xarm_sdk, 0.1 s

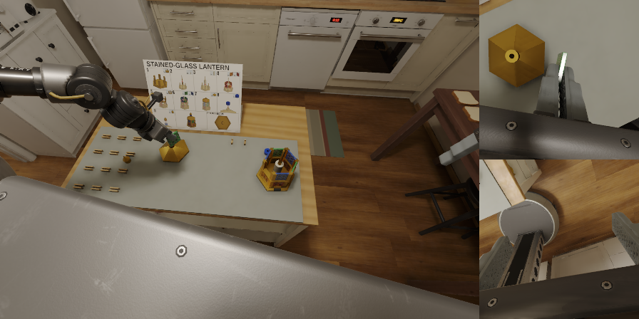R 403 -377 433, 0 0 -100, 0 -100 0, 110. L 465 362 199, 36 -18 -91, -46 -89 -1, 4. Base. Head 15 59. Camera 115 18 750, 49 13 -86, 26 -97 0
right.set_servo_cartesian([403.2, -377.1, 433.4, 179.9, 0.0, -0.1])
right.set_gripper_position(850)
left.set_servo_cartesian([464.6, 362.2, 198.6, -179.6, -24.0, -27.6])
left.set_gripper_position(30)
base.move(0.0, 0.0, 0.0)
head.move(14.9, 59.2)

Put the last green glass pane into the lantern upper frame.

right.set_servo_cartesian([403.4, -377.3, 433.1, 180.0, 0.0, -0.1])
left.set_servo_cartesian([468.0, 311.3, 203.4, -180.0, -24.0, -45.0])
left.set_gripper_position(0)
head.move(14.8, 59.2)
